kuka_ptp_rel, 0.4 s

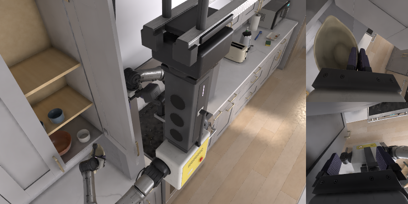R joints 144 3 -79 70 -39 115 -96, 305 57 951, 0 0 -100, 0 -100 0, 94. L joints 16 79 -4 127 114 -65 -32, 399 310 570, 26 -70 -67, -93 -36 0, 9. Torso joints 746. Base. Camera -421 687 1892, 48 -52 -71, -76 -65 -4

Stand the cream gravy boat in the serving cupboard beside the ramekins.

L: PTP_REL {A1 22.75, A2 -1.72, A3 -6.86, A4 -4.60, A5 -5.20, A6 -8.66, A7 19.02}
L: GRIP(0.1)
